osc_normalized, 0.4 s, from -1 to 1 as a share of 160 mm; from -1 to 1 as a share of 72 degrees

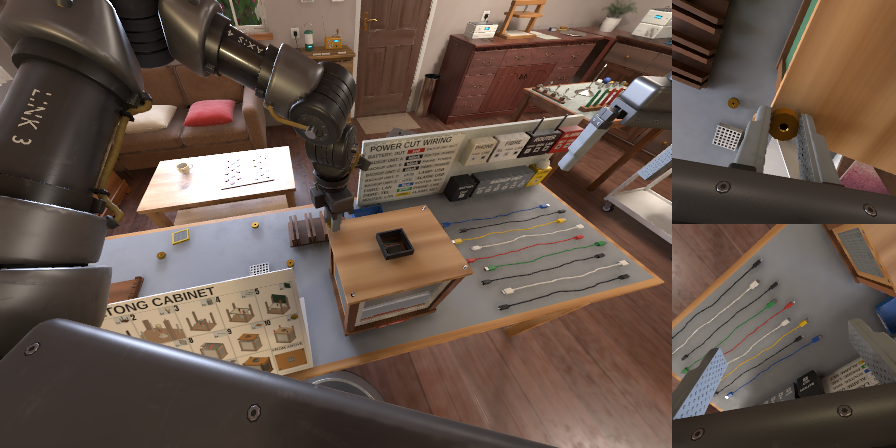R 521 -361 1232, 0 0 -100, 0 100 0, 110. L 472 95 1037, 0 0 -100, -81 -59 0, 24. Base. Head 12 50. Camera 126 14 1454, 63 13 -77, 21 -98 0

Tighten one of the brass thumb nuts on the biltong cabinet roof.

[0.000, 0.000, 0.000, 0.000, 0.000, 0.000, -1.00, -0.005, -0.003, -0.001, -0.001, 0.000, -0.666, 0.77, 0.000, 0.000, 0.000, 0.000, 0.000]
